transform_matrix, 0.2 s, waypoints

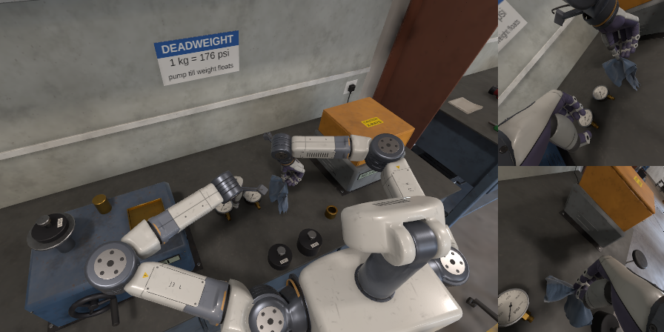R 561 -13 1048, -7 21 -97, 29 -93 -22, 0, tips 13 41 124, 21 51 125, 3 51 125, -12 47 122, -27 49 109. L 472 207 1093, 0 -1 -100, -96 29 0, 30, tips 15 -24 124, 21 -70 125, 4 -69 125, -12 -70 122, -28 -72 109. Base. Camera -92 311 1854, 68 -18 -72, -24 -97 1
right matrix: 0.955 0.289 -0.065 0.561 0.296 -0.931 0.215 -0.013 0.001 -0.225 -0.974 1.048; gripper: 0.000; thumb: 0.013 0.041 0.124; index: 0.021 0.051 0.125; middle: 0.003 0.051 0.125; ring: -0.012 0.047 0.122; little: -0.027 0.049 0.109
left matrix: -0.295 -0.956 0.000 0.472 -0.956 0.295 -0.007 0.207 0.006 -0.002 -1.000 1.093; gripper: 0.030; thumb: 0.015 -0.024 0.124; index: 0.021 -0.070 0.125; middle: 0.004 -0.069 0.125; ring: -0.012 -0.070 0.122; little: -0.028 -0.072 0.109
base: 0.000 0.000 0.000

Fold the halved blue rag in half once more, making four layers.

right matrix: 0.955 0.281 -0.091 0.566 0.296 -0.906 0.302 -0.033 0.003 -0.315 -0.949 1.029; thumb: 0.021 0.078 0.103; index: 0.019 0.030 0.114; middle: 0.005 0.040 0.119; ring: -0.012 0.048 0.122
left matrix: -0.295 -0.956 0.000 0.472 -0.956 0.295 -0.006 0.206 0.006 -0.001 -1.000 1.093; thumb: 0.015 -0.025 0.124
